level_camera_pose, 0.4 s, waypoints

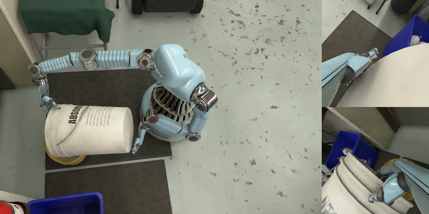R -381 1447 571, 92 14 -36, -34 73 -59, 1, tips 18 80 124, 26 100 128, 6 94 129, -11 99 122, -27 112 106. L 4 1566 425, -96 28 -1, -22 -73 65, 0, tips 66 -133 67, 24 -124 113, 5 -129 120, -14 -121 115, -33 -106 97. Camera 2078, 13 91 39, 99 -14 0
R405862393592514464466573441001t500500500i500500500m500500500r500500500l500500500 L501892356404528499478427565000t500500500i500500500m500500500r500500500l500500500

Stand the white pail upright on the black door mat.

R405862393592515464466573441000t500510496i498488496m500494497r500498499 L501891356404528499478427565000i500502500l500500501
